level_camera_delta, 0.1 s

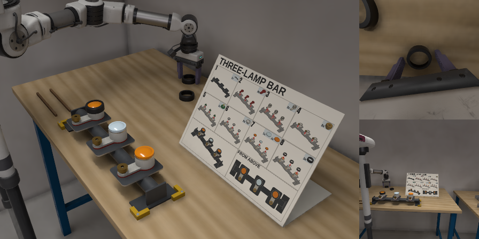R 33 697 1396, 1 100 -1, -78 1 63, 78. Base. Camera 711, 0 54 84, 100 1 0

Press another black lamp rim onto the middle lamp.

R500500500500500500460 B500500500
